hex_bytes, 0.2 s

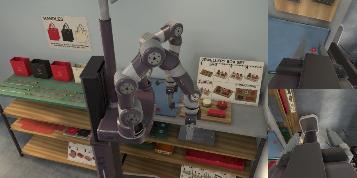R 220 871 893, 0 100 0, -15 0 -99, 94. L 189 1030 1349, 1 100 0, -29 0 -96, 44. Base. Camera 1122, -3 57 82, 100 6 0

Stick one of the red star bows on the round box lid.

7FB8017FF8008008000005DF88081F80080080087C800800800
